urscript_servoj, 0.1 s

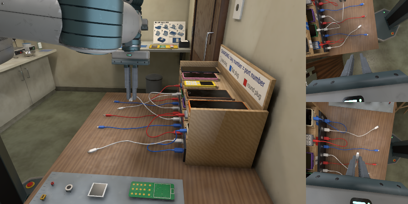R joints 83 21 -92 101 -96 97 8, 559 -78 122, -5 -17 -98, -95 31 0, 11. L joints 84 46 -78 100 96 -90 -51, 605 229 209, -5 -20 -98, -96 26 0, 24. Torso joints 752. Camera 524 -717 416, 16 88 -45, 98 -18 0
servoj([1.4571, 0.3631, -1.6032, 1.7610, -1.6698, 1.6967, 0.1455]) # right
rq_move(233) # right
servoj([1.4663, 0.8107, -1.3698, 1.7507, 1.6832, -1.5733, -0.8965]) # left
rq_move(207) # left
set_torso([0.752])

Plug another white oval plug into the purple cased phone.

servoj([1.4786, 0.3551, -1.6144, 1.7242, -1.6925, 1.6877, -0.1030]) # right
rq_move(255) # right
